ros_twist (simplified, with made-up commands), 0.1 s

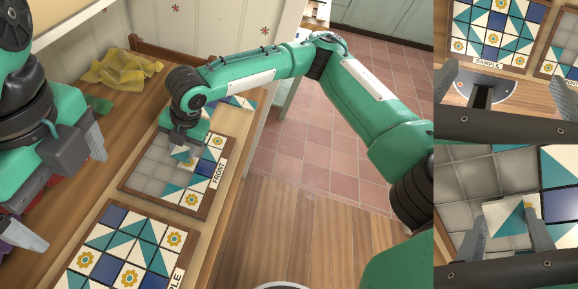R 537 -357 906, 7 0 -100, -99 8 -7, 45. L 576 -82 1154, 0 0 -100, 0 -100 0, 110. Base. Camera 399 15 1435, 8 -62 -78, -96 -25 9

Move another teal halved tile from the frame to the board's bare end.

right_twist: {linear: {x: -0.009, y: -0.210, z: -0.003}, angular: {x: -0.09, y: 0.07, z: 0.02}}
right_gripper: {position: 0.042}
left_twist: {linear: {x: 0.000, y: 0.000, z: 0.000}, angular: {x: 0.00, y: 0.00, z: 0.00}}
left_gripper: {position: 0.110}
cmd_vel: {linear: {x: 0.000, y: 0.000}, angular: {z: 0.00}}
